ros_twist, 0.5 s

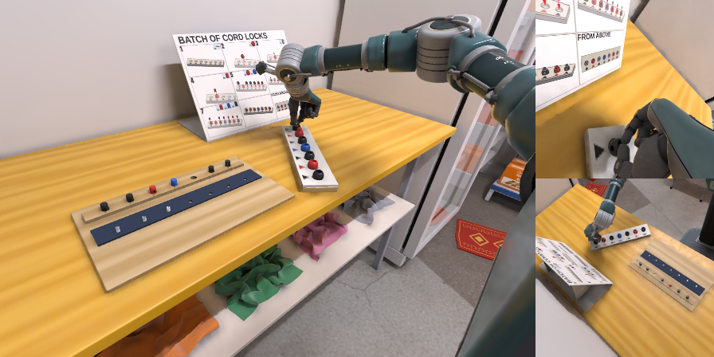R 646 -424 34, 0 0 -100, 20 -98 0, 0, tips 17 36 107, 19 52 108, 6 43 71, -10 40 62, -22 39 56. Base. Camera 138 249 367, 57 -62 -53, -71 -70 4

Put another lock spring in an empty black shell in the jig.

twist: {linear: {x: -0.001, y: 0.000, z: 0.004}, angular: {x: 0.00, y: 0.00, z: 0.00}}
gripper: {position: 0.000}
thumb: {thumb_x: 0.000, thumb_y: 0.000, thumb_z: 0.000}
index: {index_x: 0.000, index_y: 0.000, index_z: 0.000}
middle: {middle_x: 0.000, middle_y: 0.000, middle_z: 0.000}
ring: {ring_x: 0.000, ring_y: 0.000, ring_z: 0.000}
little: {little_x: 0.000, little_y: 0.000, little_z: 0.000}
cmd_vel: {linear: {x: 0.000, y: 0.000}, angular: {z: 0.000}}
